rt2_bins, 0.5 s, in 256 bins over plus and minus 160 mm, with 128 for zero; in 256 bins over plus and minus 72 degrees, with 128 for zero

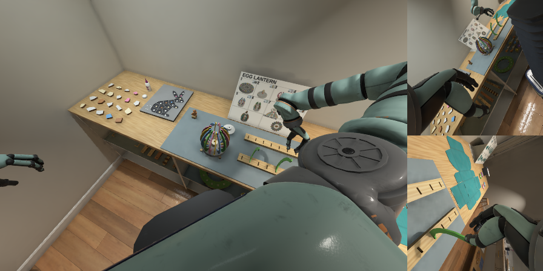R 156 -503 196, -31 30 -90, -75 -66 4, 16, tips 12 25 104, 17 54 106, 3 54 105. L 382 365 335, 0 -2 -100, -34 94 -2, 46, tips 12 -10 104, 18 -69 106, 3 -69 106. Base. Head -25 55. Camera 56 -31 710, 52 -24 -82, -42 -91 0

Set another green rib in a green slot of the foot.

0 116 138 93 128 128 128 237 128 132 128 128 123 128 129 124 128 128 128 128 128 128 128 108 128 128 128 128 128 128 128 128 128 128 128 128 128 128
